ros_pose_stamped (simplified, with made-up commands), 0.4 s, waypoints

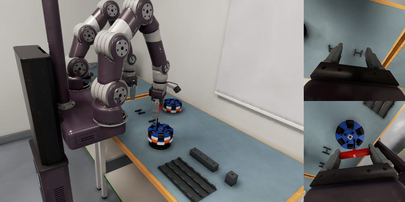R 340 -120 195, -1 0 -100, -79 -62 1, 83. L 356 187 163, -1 0 -100, 1 100 0, 70. Base. Camera -246 -859 669, 54 73 -41, 81 -58 4
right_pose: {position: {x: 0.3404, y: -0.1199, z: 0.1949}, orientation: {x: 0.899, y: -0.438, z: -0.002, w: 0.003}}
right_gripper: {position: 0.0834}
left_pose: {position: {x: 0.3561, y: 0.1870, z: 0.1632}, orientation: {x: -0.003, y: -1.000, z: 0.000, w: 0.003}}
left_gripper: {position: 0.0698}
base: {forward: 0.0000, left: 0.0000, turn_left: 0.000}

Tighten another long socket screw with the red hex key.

right_pose: {position: {x: 0.3404, y: -0.1200, z: 0.1923}, orientation: {x: 0.994, y: -0.108, z: 0.001, w: 0.001}}
right_gripper: {position: 0.0735}
left_pose: {position: {x: 0.3560, y: 0.1870, z: 0.1632}, orientation: {x: -0.003, y: -1.000, z: 0.000, w: 0.003}}
